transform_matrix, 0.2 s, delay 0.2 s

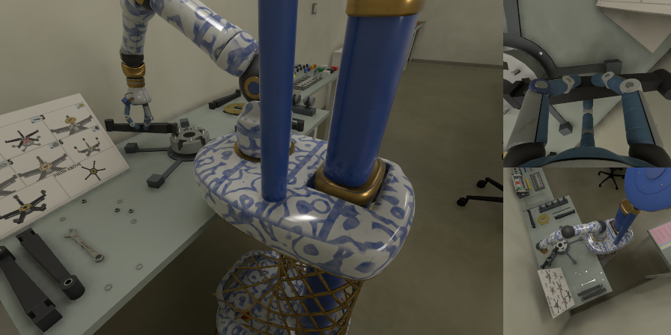R 617 8 900, 4 13 -99, 100 4 4, 30, tips 0 -19 145, 16 7 144, -27 17 147. Base. Camera -254 485 1296, 49 -66 -56, -82 -58 -3
matrix: -0.043 0.998 0.038 0.617 0.990 0.038 0.132 0.008 0.131 0.043 -0.990 0.900; gripper: 0.030; thumb: 0.000 -0.019 0.145; index: 0.016 0.007 0.144; middle: -0.027 0.017 0.147
base: 0.000 0.000 0.000

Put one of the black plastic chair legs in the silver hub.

matrix: -0.032 0.999 0.034 0.619 0.990 0.027 0.136 0.007 0.135 0.038 -0.990 0.889; gripper: 0.015; thumb: -0.001 -0.018 0.145; index: 0.009 0.011 0.142; middle: -0.010 0.008 0.141
